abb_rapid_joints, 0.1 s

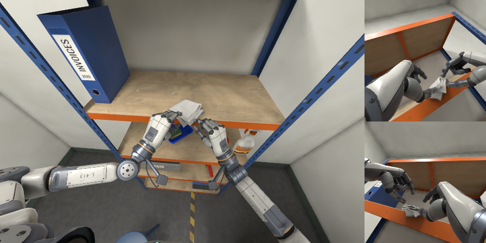R joints -2 30 -31 109 -165 -34 -163, 423 -22 1317, 71 70 -6, 9 -1 100, 8, tips 15 30 125, 15 63 125, 6 44 74, -10 40 66, -21 39 59. L joints 39 61 -80 134 -71 -49 117, 422 46 1337, 79 -48 -37, -33 17 -93, 17, tips 15 -24 124, 15 -70 126, 7 -43 74, -10 -40 66, -22 -39 60. Torso joints 876. Camera 119 6 1666, 67 6 -74, 8 -100 0
T_ROB_R: MoveAbsJ [-1.6,30.4,-30.8,108.9,-165.1,-33.6,-163.4], vmax, fine, tool0;
T_ROB_R: g_MoveTo 8.2;
T_ROB_R: Set_thumb [14.9,30.3,124.5];
T_ROB_R: Set_index [15.1,63.3,125.4];
T_ROB_R: Set_middle [6.1,43.7,74.4];
T_ROB_R: Set_ring [-10.3,40.1,65.7];
T_ROB_R: Set_little [-21.2,38.6,59.5];
T_ROB_L: MoveAbsJ [38.6,61.1,-80.1,133.7,-71.2,-49.0,117.5], vmax, fine, tool0;
T_ROB_L: g_MoveTo 17.4;
T_ROB_L: Set_thumb [14.8,-24.2,123.9];
T_ROB_L: Set_index [14.8,-70.0,125.6];
T_ROB_L: Set_middle [6.6,-43.2,74.0];
T_ROB_L: Set_ring [-9.9,-40.0,65.9];
T_ROB_L: Set_little [-21.6,-39.2,59.6];
Set_torso [876.1];

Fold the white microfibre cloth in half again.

T_ROB_R: MoveAbsJ [1.3,28.4,-32.5,106.5,-165.0,-32.8,-164.0], vmax, fine, tool0;
T_ROB_R: g_MoveTo 8.5;
T_ROB_R: Set_thumb [15.1,30.6,124.5];
T_ROB_R: Set_index [14.8,63.8,125.4];
T_ROB_R: Set_middle [5.9,43.1,73.6];
T_ROB_R: Set_ring [-9.9,39.9,65.9];
T_ROB_R: Set_little [-20.9,38.6,59.4];
T_ROB_L: MoveAbsJ [38.5,60.9,-80.1,133.6,-71.4,-49.2,117.4], vmax, fine, tool0;
T_ROB_L: g_MoveTo 17.5;
T_ROB_L: Set_thumb [14.8,-23.4,123.9];
T_ROB_L: Set_index [14.7,-69.6,125.6];
T_ROB_L: Set_middle [6.6,-43.2,74.1];
T_ROB_L: Set_ring [-9.9,-40.4,65.6];
T_ROB_L: Set_little [-21.3,-39.5,59.2];
